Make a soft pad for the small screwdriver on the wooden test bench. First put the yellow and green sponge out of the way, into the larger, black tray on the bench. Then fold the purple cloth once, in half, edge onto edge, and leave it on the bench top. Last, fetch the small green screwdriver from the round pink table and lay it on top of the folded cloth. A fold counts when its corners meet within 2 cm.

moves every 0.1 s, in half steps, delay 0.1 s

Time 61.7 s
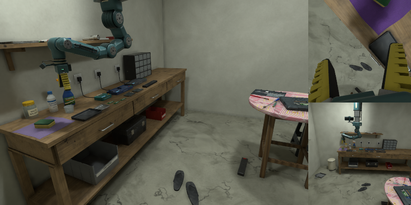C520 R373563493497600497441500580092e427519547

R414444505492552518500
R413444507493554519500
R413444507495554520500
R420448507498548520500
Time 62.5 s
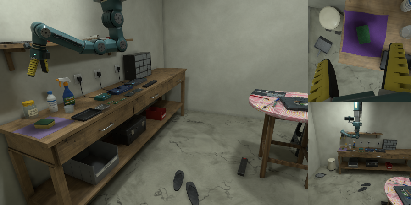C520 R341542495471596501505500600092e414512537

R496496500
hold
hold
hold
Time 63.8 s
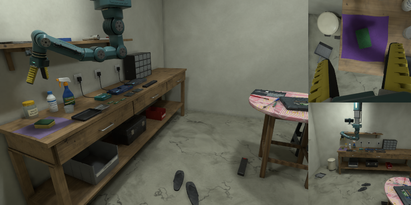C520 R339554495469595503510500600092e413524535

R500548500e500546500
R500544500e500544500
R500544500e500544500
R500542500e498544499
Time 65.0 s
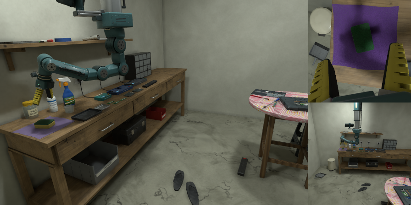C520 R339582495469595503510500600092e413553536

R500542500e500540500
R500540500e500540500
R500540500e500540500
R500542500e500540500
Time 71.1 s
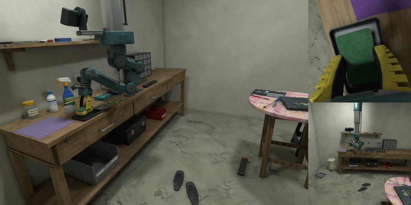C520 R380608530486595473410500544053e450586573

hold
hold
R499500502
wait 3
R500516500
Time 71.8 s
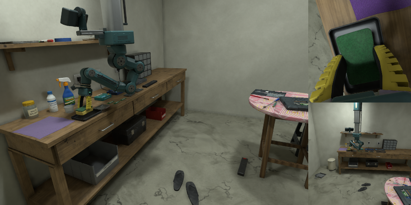C520 R380608530486595473410500544053e450586572

R500530500
R500534500
R500530500500498500520
R500520500
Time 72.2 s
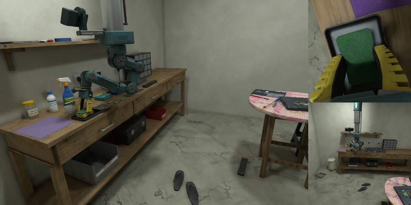C520 R380614530486595473410500544053e451587573

hold
hold
hold
hold
R499480497
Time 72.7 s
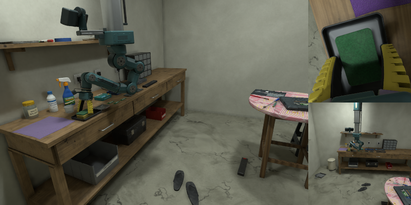C520 R380615530487595473410500543073e452588574

R495462493
R474454481504500498497
R450460466507500495500e420502442
R424478451513500494496e400492428
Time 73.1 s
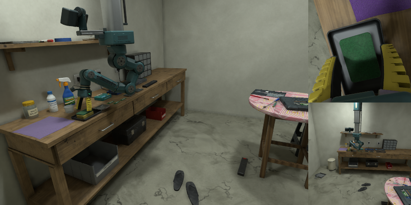C520 R378609528487596474410500543072e447587571

R412500444516498493494
R408510440516498493500
R407514441517500494496
R407512441517500494500
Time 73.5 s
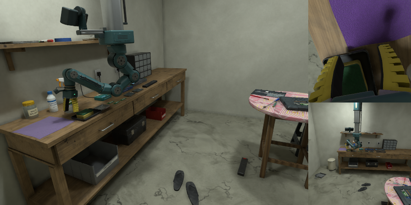C520 R361608517493598484409501542065e426584555

R409512442515498495500
R411516442515498495500
R416526442514498496500
R434536450510500499500
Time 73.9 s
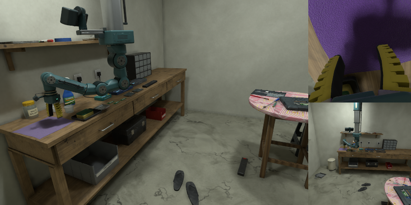C520 R341610505499600496409501542062e406576538

R463546467504500500497
R488548481
R498540492
R499524497
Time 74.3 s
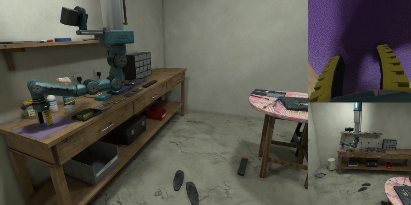C520 R332618497501600501409501541060e397573531

R500512500
hold
hold
R516506493
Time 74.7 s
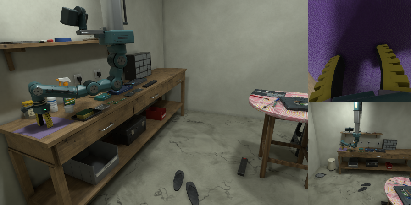C520 R332620497500600500409500541060e397574531

R530506485
R543508478
R551508476
R554506474
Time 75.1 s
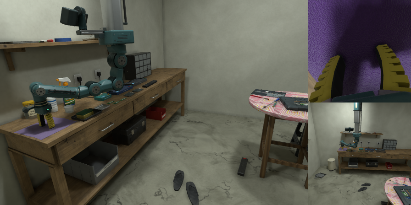C520 R337620494500600500409500541060e401575531

R555508472
R554508474
R553506476501502498500
R548508477
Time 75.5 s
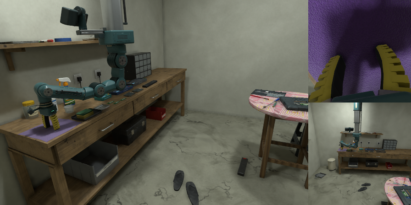C520 R347620488500600500409500541060e407578531

R539508481
R524506491
hold
R504508500
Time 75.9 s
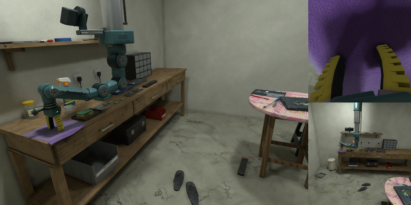C520 R355620484500600500409500542060e411579531

hold
hold
R504488498500500500500
R508472491501500503500
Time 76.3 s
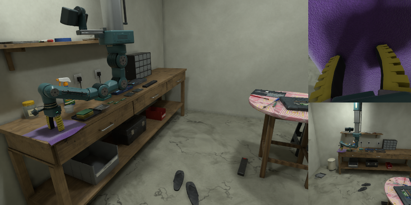C520 R355620484500600500409500542060e411579531

R513464473504498514500
R522470455509494528504
R533478436512492544500
R540486426515492555503
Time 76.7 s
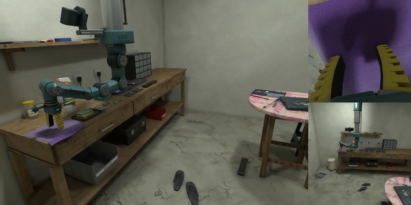C520 R358614479490599503409489540063e414578528

R543490421513494561500
R542490420513494561500
R535502432516496560500
R528518447520496560500
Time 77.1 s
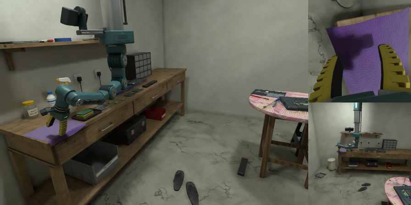C520 R367611463450586512421449533067e426580521

R523532465524498558500
R518540473527500557500e525502457
R511540476526498552500
R504536481522498545500
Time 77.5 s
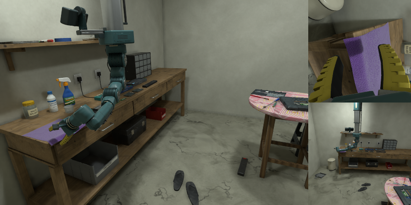C520 R372617454419554523450416520067e433582512

R487524495516498532500
R469512505510498519500
R463508511504498509500
R470504512501500505500
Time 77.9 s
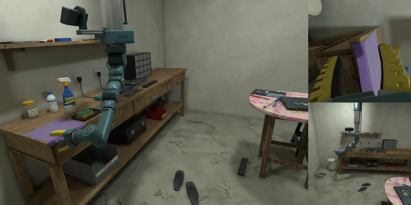C520 R370622452408529527473404508067e433581504

R483502506
hold
hold
hold
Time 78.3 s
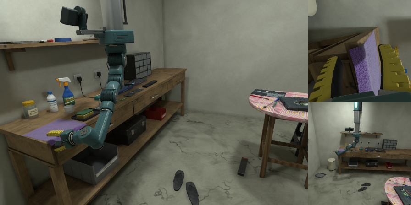C520 R366623453407526527475403508067e431582505

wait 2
R500500500500500500460
R500500500500500500460
R500500500500500500460
R500500500500500500460
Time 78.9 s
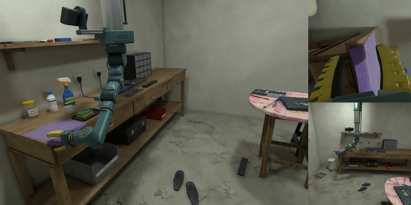C520 R366623453407526527475403508055e431582505

R500500500500500500460
R500500500500500500464
hold
hold
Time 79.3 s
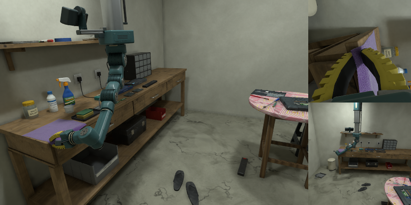C520 R366623453407526527475403508002e431582505

hold
hold
R501498503499502495500
R499492506494504487500e499508513
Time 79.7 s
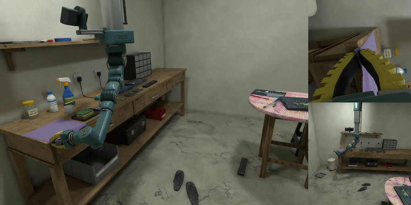C520 R366623453408526527475404508000e431582505

R496484511486510476500e495510520
R492476518478516462500
R491468520471518453500
R491464523467520449500
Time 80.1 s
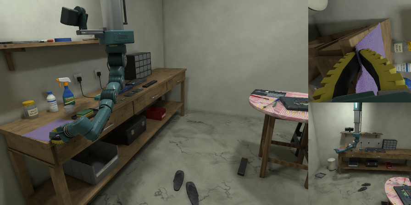C520 R365619456418549530456413522000e430583509

R489470531466522448500
R482480538465522449500
R477490547463522453500
R477492551460522454500
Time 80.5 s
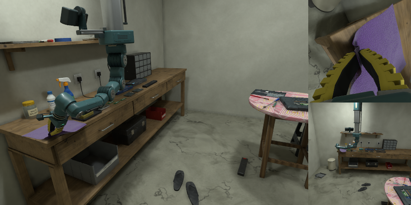C520 R362613463447582523434443549000e424580514

R475492550459522455500
R474490549456520456500
R467494548456518461500
R456498548458516464500
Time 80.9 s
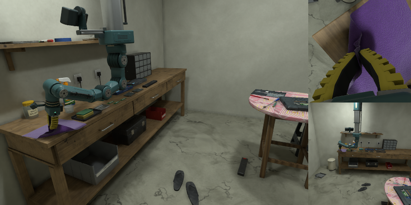C520 R356611474478598499431485571000e417580525

R446502545461514468500
R441502542461510471500
R437504533468498475500
R429506514477484480500
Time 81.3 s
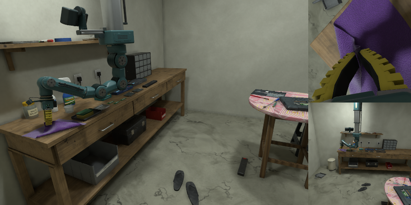C520 R345612483500596473438521576000e407581534

R425506494485470489500
R428506477491462495500
R438508467497458498500
R449508461498460499500
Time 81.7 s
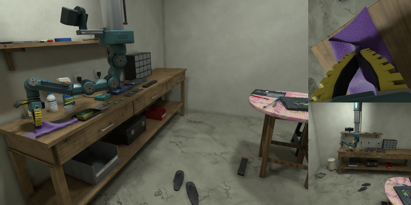C520 R329613481516592465425534557000e391573532

R462508462498464499500
R474508469500472500500
R485506478499480502500
R494502487501490503500
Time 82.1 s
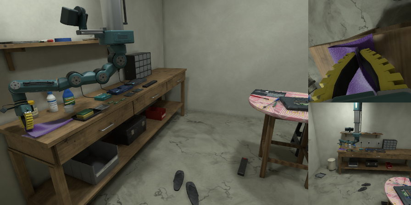C520 R322615475525592469415536538000e377557523

R499502497502496501500
hold
hold
hold
R500500500500500500530
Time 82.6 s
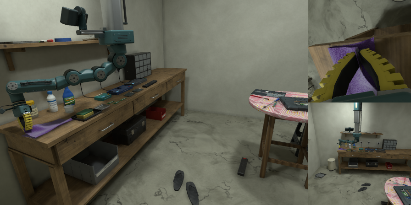C520 R321615474526592470413536535000e375554521

hold
hold
hold
hold
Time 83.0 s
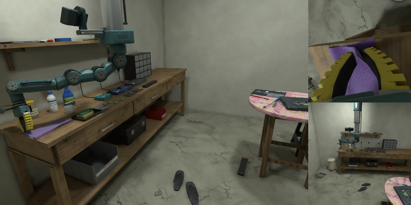C520 R321615474526592470413536535024e375554521

hold
hold
R491496504503500506500
R479490509507500516500
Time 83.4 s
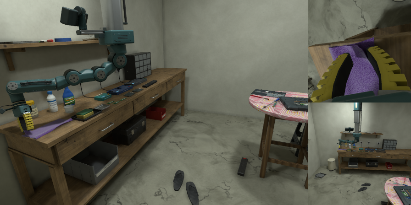C520 R321615474525592471413535535031e375554521

R469480514512500528500
R464470518517502535500
R484448504514504536500
R515428486508506535497
